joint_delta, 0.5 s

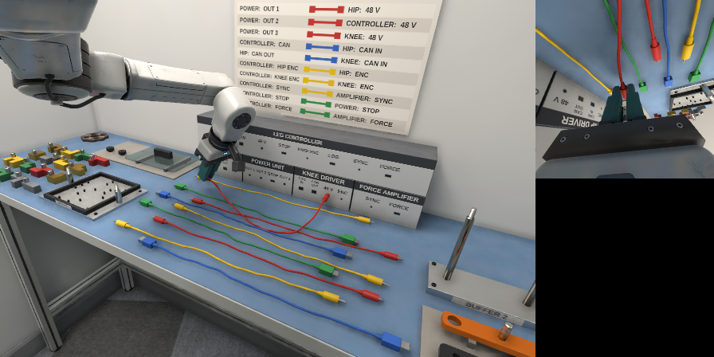R joints -67 70 99 86 -41 -86 -103, 808 277 55, 11 49 -86, -98 22 0, 12. Torso joints 530. Base. Camera 218 -197 407, 81 39 -44, 46 -89 4

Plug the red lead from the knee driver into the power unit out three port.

R495540525608487546594488 B500500500
